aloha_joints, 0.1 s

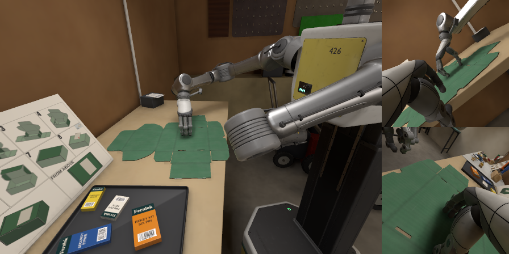R joints 32 66 -39 95 -76 63 118, 528 -276 867, 1 2 -100, 16 99 2, 68, tips 12 8 134, 25 94 135, 6 90 135, -11 95 131. L joints 72 6 -120 131 -13 -113 119, 346 -137 877, 45 -25 -86, -75 41 -51, 15, tips 16 -29 123, 18 -73 123, 6 -47 80, -11 -43 72. Torso joints 704. Camera 636 527 1263, -14 -89 -43, -98 17 -4
[1.265, 0.106, -2.100, 2.292, -0.232, -1.970, 2.084, 0.14, 0.016, -0.029, 0.123, 0.018, -0.073, 0.123, 0.006, -0.047, 0.080, -0.011, -0.043, 0.072, 0.554, 1.160, -0.676, 1.664, -1.325, 1.106, 2.067, 0.66, 0.012, 0.008, 0.134, 0.025, 0.094, 0.135, 0.006, 0.090, 0.135, -0.011, 0.095, 0.131, 0.704]

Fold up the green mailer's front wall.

[1.266, 0.107, -2.099, 2.292, -0.231, -1.969, 2.083, 0.14, 0.016, -0.028, 0.123, 0.018, -0.073, 0.123, 0.006, -0.047, 0.081, -0.011, -0.043, 0.072, 0.547, 1.161, -0.683, 1.671, -1.331, 1.108, 2.066, 0.69, 0.012, 0.007, 0.134, 0.025, 0.094, 0.135, 0.007, 0.096, 0.136, -0.011, 0.095, 0.131, 0.704]
